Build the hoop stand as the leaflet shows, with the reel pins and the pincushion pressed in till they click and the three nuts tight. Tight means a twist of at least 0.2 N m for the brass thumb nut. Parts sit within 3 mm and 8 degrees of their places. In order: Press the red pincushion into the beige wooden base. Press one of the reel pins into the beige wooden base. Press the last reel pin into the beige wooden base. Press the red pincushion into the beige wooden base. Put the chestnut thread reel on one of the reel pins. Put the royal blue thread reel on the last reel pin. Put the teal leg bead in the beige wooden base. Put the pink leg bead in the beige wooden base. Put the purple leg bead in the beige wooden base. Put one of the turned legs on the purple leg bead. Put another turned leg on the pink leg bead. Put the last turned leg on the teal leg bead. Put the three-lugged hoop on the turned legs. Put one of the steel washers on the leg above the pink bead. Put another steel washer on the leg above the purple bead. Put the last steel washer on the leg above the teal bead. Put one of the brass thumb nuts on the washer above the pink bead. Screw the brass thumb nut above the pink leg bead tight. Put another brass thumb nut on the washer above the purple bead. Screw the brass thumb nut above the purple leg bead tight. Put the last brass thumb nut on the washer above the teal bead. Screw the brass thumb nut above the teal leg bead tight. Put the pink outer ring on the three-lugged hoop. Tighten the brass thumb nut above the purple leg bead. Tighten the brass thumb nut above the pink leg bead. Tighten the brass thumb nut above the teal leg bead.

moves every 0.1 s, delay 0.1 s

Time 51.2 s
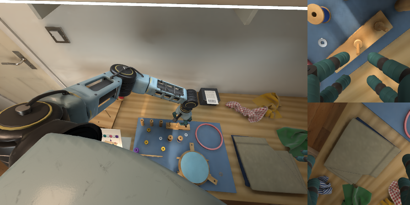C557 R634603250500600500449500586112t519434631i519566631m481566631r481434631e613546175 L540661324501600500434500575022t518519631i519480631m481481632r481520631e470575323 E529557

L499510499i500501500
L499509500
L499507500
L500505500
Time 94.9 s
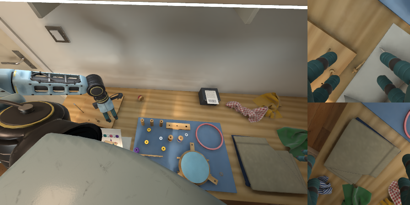C557 R635602250500600500449500586112t519434631i519566631m481566631r481434631e614546176 L441640321498600494541495409053t519535631i519465631m481466631r481534631e387544291 E529557

L490513492498522499500t500495500i500505500m500505500r500495500
L487515492498522499500t500495500i500505500m500505500r500494500
L483518492498521499500t500495500i500505500m500505500r500494500
L479521492498521499500t500495500i500505500m500505500r500494500
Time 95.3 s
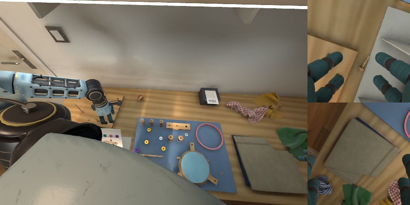C557 R635602250500600500449500586112t519434631i519566631m481566631r481434631e614546176 L437645319497600493514493401041t519529631i519472631m481471631r481528632e387543292 E529557

L478522491499522498500t500495500i500505500m500505500r500495500
L478522491499522498500t500499500i500503499m500503499r500496499
L479522490499520499500t500494498i500510497m500510497r500490497
L480522490498518499500t500499500i500503499m500503499r500497499
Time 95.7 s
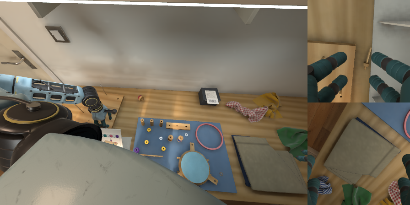C557 R635602250500600500449500586112t519434631i519566631m481566631r481434631e614546176 L430653316497600491487491401031t519524631i519477631m481477631r481522631e387543291 E529557

L482522490499515499500t500496500i500506499m500506499r500493499
L484522489499512499500t500498501i500499501m500500501r500501501
L487522488500508500500t500498500i500503500m500503500r500497500
L488521488500504500500t500501500i500498501m500498501r500502501
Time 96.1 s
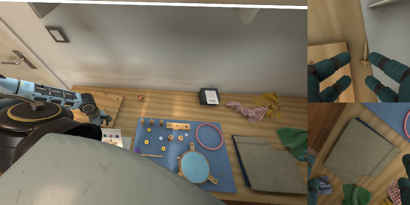C557 R635602250500600500449500586112t519434631i519566631m481566631r481434631e614546176 L423661312496599490469490405022t519520631i519482630m481482630r481517630e387544293 E529557

L491518490t500500501r500502501
L494515492m500498501r500503501
L496510494t500499500
L497507496
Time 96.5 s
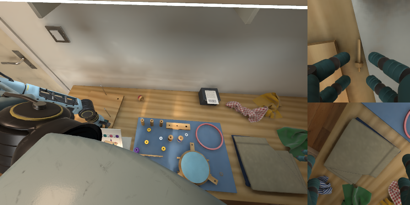C557 R635602250500600500449500586112t519434631i519566631m481566631r481434631e614546176 L420668309496599490467490406023t519520632i519481631m481480631r481519631e388547295 E529557

L498503497
hold
hold
hold
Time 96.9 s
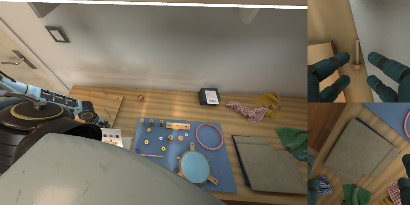C557 R635602250500600500449500586112t519434631i519566631m481566631r481434631e614546176 L420669308496599490467490406023t519519631i519480631m481480631r481520631e389548296 E529557

L499504499
L499508499
L500511499
L500511498
L500512498
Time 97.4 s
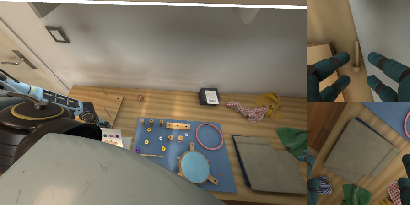C557 R635602250500600500449500586112t519434631i519566631m481566631r481434631e614546176 L420671308496599490467490406023t519519631i519480631m481480631r481520631e390549297 E529557

L500512498
L499512499
L499511500
L499508500
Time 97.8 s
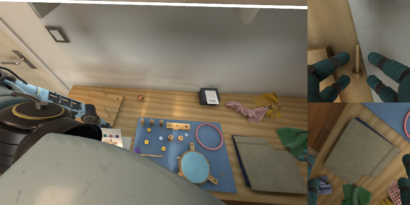C557 R635602250500600500449500586112t519434631i519566631m481566631r481434631e614546176 L420676308496599490468490406023t519519631i519480631m481480631r481520631e391552300 E529557

hold
hold
hold
L499501499
L499503499
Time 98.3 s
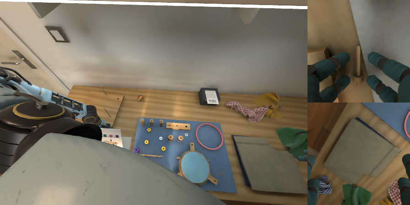C557 R635602250500600500449500586112t519434631i519566631m481566631r481434631e614546176 L420678308496599490467490406023t519519631i519480631m481480631r481520631e392554301 E529557

L499504499
L500505499
hold
hold
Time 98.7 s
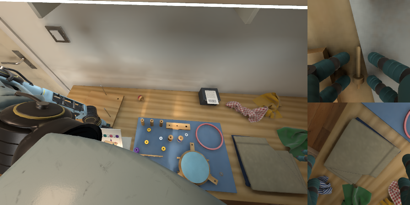C557 R635602250500600500449500586112t519434631i519566631m481566631r481434631e614546176 L420679308496599491467490406023t519519631i519480631m481481631r481520631e392555301 E529557

hold
hold
Lt500495500i500504500m500504500r500495500
hold
Li500504500r500495500
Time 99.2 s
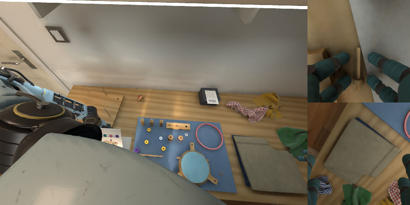C557 R635602250500600500449500586112t519434631i519566631m481566631r481434631e614546176 L420680308496600491468490406021t519518631i519481631m481482631r481519631e393555302 E529557

L499500499r500497499
Lt500496498i500506498m500506498r500493497
Lt500496498i500506497m500507497r500492496
Lt500496498i500506497m500508497r500491497
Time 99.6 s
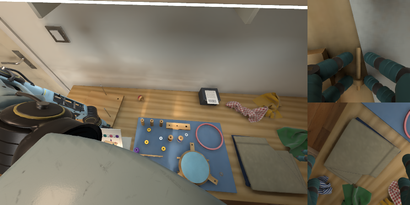C557 R635602250500600500449500586112t519434631i519566631m481566631r481434631e614546176 L420680308496599491467490406012t519514630i519486630m481485631r481515631e393555302 E529557

Lt500498500i500504499r500492498
hold
hold
Lt500504502i500495503m500501501r500500501
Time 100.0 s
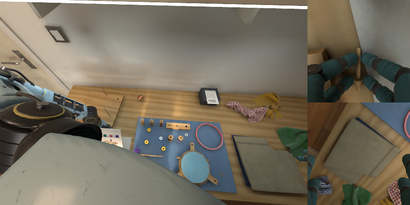C557 R635602250500600500449500586112t519434631i519566631m481566631r481434631e614546176 L420680308496599490467490406002t519510629i519491628m481485630r481514631e393555302 E529557

Li500494503
L499499499
L499496499r500499499
L499493500
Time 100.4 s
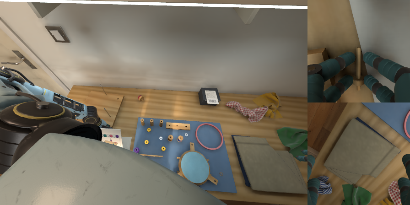C557 R635602250500600500449500586112t519434631i519566631m481566631r481434631e614546176 L420680308496599491467490406010t519514631i519487631m481485632r481515632e393555302 E529557

L500491500m500502500
L500490499m500503499
L500490499r500498499
L500491499
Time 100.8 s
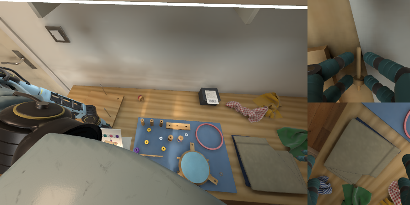C557 R635602250500600500449500586112t519434631i519566631m481566631r481434631e614546176 L420677308496599490468490406011t519514631i519486631m481485632r481515631e392553300 E529557

L500494499
Lr500497499
Lm500503499
hold
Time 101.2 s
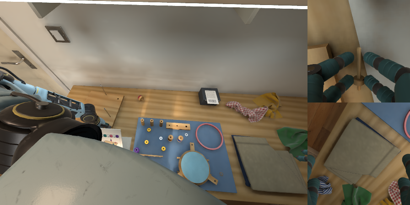C557 R635602250500600500449500586112t519434631i519566631m481566631r481434631e614546176 L420674308496599490467490406011t519514631i519486631m481485631r481515631e391551299 E529557

Lr500496499
hold
L500498500
L500495500r500496499
L501490501
L502486502
L503482504500501500500m500503498r500496499
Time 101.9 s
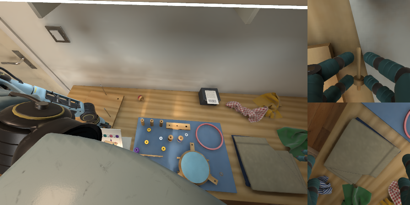C557 R635602250500600500449500586112t519434631i519566631m481566631r481434631e614546176 L420672308496599491468490406012t519514631i519486631m481485631r481515631e390550298 E529557

L505479505500502499500r500495499
L509477507501503499500m500504498
Re500499500 L514476509501505498500m500504499e495492489
L520475511502507498500
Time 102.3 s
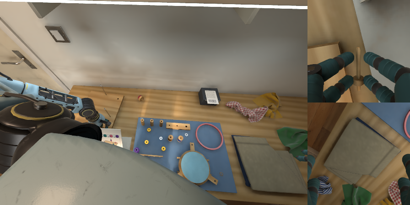C557 R635602250500600500449500586112t519434631i519566631m481566631r481434631e614546176 L423665311497600491465491407012t519514631i519486631m481485631r481514631e388546295 E529557

L524476512502508497500
L526476513502510497500m500505499
L527475515503510496500
L527475515503511496500
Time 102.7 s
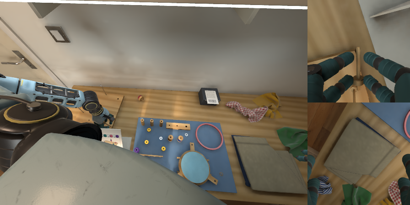C557 R635603250500600500449500586112t519434631i519566631m481566631r481434631e614546176 L431656316499600494455494411012t519514631i519486631m481485631r481514631e387545293 E529557

L526476515502512497500
L523480515501513497500
L519485514500515497500
L515490513499517498500m500505498r500495498
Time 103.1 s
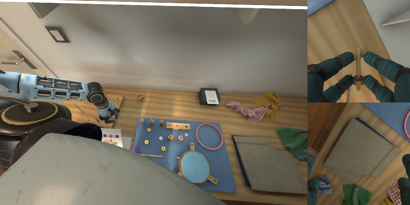C557 R635603250500600500449500586112t519434631i519566631m481566631r481434631e614546176 L441648322503600496442498419012t519514631i519486631m481485631r481514632e388545294 E529557

L511493512498520499500
L507495511497521499500
L505496511497522499500m500505498
L503497511497522500500
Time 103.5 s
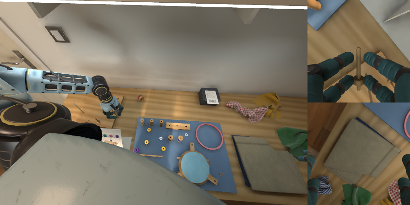C557 R635603250500600500449500586112t519434631i519566631m481566631r481434631e614546176 L444645326503600492423497436012t519514631i519486631m481486631r481514631e389547297 E529557

L504497511497522500500
L504497511497522500500r500495498
L504496511497522500500m500506499
L504497512497522500500
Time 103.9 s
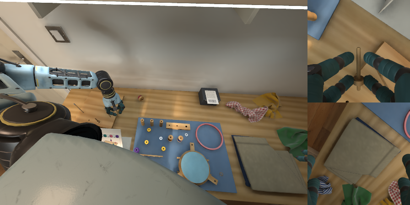C557 R635603250500600500449500586112t519434631i519566631m481566631r481434631e614546176 L446644330500599488409495460012t519514631i519486631m481486631r481514631e392549301 E529557

L504497512497522500500
L505497512497522499500m500506498
L505496511497522499500
L504496510497522499500
